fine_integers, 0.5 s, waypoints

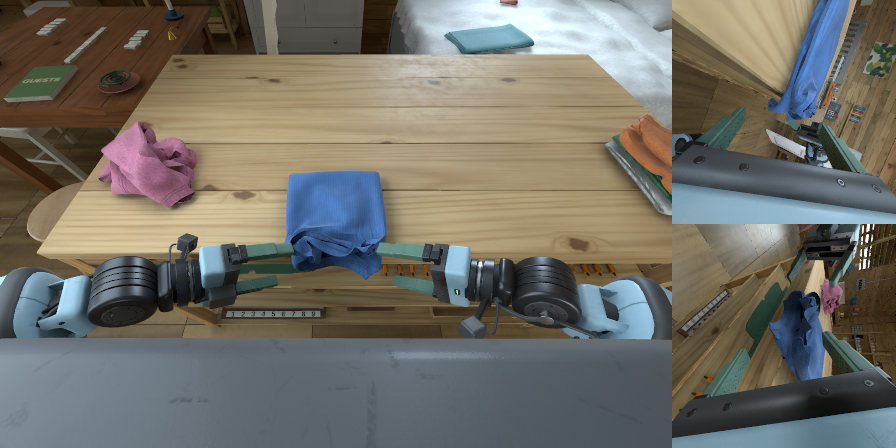R 367 -101 844, 34 84 -42, 16 39 91, 102. L 366 104 845, 34 -84 -42, 16 -39 91, 102. Base. Head 0 58. Camera 193 0 1265, 53 0 -85, 0 -100 0
36711,-10128,84392,4772,24417,15629,10153,36588,10409,84511,19751,3828,2415,10176,0,0,0,17,10126

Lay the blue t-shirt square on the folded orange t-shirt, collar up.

38190,-6437,82566,4782,24422,15617,10153,38194,6904,82596,19757,3841,2423,10176,-4,1,0,17,10122
